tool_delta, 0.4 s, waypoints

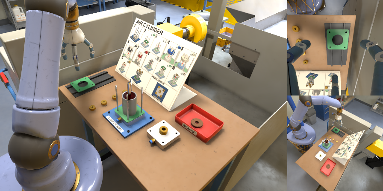R -280 486 835, 1 100 0, -18 0 98, 120, tips 0 -68 147, 59 34 147, -59 34 147. Base. Camera 646, 2 64 77, 100 -3 0

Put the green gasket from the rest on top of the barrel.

R507510606499500500501t500500500i500500500m500500500
